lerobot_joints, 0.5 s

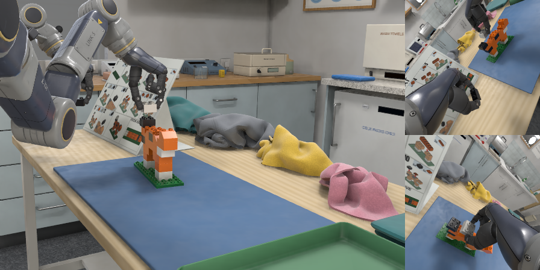R joints -58 59 9 69 -40 -101 41, 483 165 173, 1 -1 -100, 99 -13 1, 16, tips 15 25 125, 16 67 125, 6 45 63, -10 43 56, -22 42 51. L joints 99 66 -68 108 90 -83 -27, 378 390 161, 1 -1 -100, -87 50 -1, 16, tips 15 -25 125, 15 -67 125, 7 -45 62, -10 -43 56, -22 -42 51. Torso joints 537. Base. Camera 44 -829 338, 50 84 -22, 86 -51 2
{"right_j1.pos": -57.7, "right_j2.pos": 58.5, "right_j3.pos": 9.0, "right_j4.pos": 69.4, "right_j5.pos": -40.1, "right_j6.pos": -101.4, "right_j7.pos": 41.1, "right_grip.pos": 16, "right_thumb_x.pos": 15.0, "right_thumb_y.pos": 25.3, "right_thumb_z.pos": 124.6, "right_index_x.pos": 15.6, "right_index_y.pos": 67.0, "right_index_z.pos": 125.2, "right_middle_x.pos": 6.3, "right_middle_y.pos": 44.8, "right_middle_z.pos": 62.9, "right_ring_x.pos": -10.1, "right_ring_y.pos": 43.2, "right_ring_z.pos": 55.7, "right_little_x.pos": -21.8, "right_little_y.pos": 42.2, "right_little_z.pos": 50.8, "left_j1.pos": 99.4, "left_j2.pos": 66.3, "left_j3.pos": -68.4, "left_j4.pos": 107.9, "left_j5.pos": 89.9, "left_j6.pos": -83.2, "left_j7.pos": -27.1, "left_grip.pos": 17, "left_thumb_x.pos": 14.6, "left_thumb_y.pos": -24.9, "left_thumb_z.pos": 124.7, "left_index_x.pos": 15.0, "left_index_y.pos": -66.9, "left_index_z.pos": 125.5, "left_middle_x.pos": 6.7, "left_middle_y.pos": -44.8, "left_middle_z.pos": 62.4, "left_ring_x.pos": -10.0, "left_ring_y.pos": -43.4, "left_ring_z.pos": 55.7, "left_little_x.pos": -21.9, "left_little_y.pos": -42.1, "left_little_z.pos": 51.1, "t1.pos": 536.5, "forward.pos": 0.0, "left.pos": 0.0, "turn_left.pos": 0.0}

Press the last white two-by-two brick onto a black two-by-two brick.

{"right_j1.pos": -58.4, "right_j2.pos": 61.5, "right_j3.pos": 8.7, "right_j4.pos": 60.0, "right_j5.pos": -40.5, "right_j6.pos": -97.3, "right_j7.pos": 47.3, "right_grip.pos": 1, "right_thumb_x.pos": 16.0, "right_thumb_y.pos": 35.1, "right_thumb_z.pos": 122.6, "right_index_x.pos": 16.6, "right_index_y.pos": 58.3, "right_index_z.pos": 123.0, "right_middle_x.pos": 6.3, "right_middle_y.pos": 44.8, "right_middle_z.pos": 62.8, "right_ring_x.pos": -10.2, "right_ring_y.pos": 43.5, "right_ring_z.pos": 55.4, "right_little_x.pos": -21.2, "right_little_y.pos": 41.7, "right_little_z.pos": 50.9, "left_j1.pos": 99.4, "left_j2.pos": 66.3, "left_j3.pos": -68.4, "left_j4.pos": 107.9, "left_j5.pos": 89.9, "left_j6.pos": -83.2, "left_j7.pos": -27.1, "left_grip.pos": 1, "left_thumb_x.pos": 15.2, "left_thumb_y.pos": -34.9, "left_thumb_z.pos": 122.7, "left_index_x.pos": 16.2, "left_index_y.pos": -57.7, "left_index_z.pos": 123.4, "left_middle_x.pos": 6.7, "left_middle_y.pos": -44.8, "left_middle_z.pos": 62.3, "left_ring_x.pos": -10.1, "left_ring_y.pos": -43.7, "left_ring_z.pos": 55.5, "left_little_x.pos": -21.5, "left_little_y.pos": -42.1, "left_little_z.pos": 51.2, "t1.pos": 536.5, "forward.pos": 0.1, "left.pos": 0.0, "turn_left.pos": 0.0}
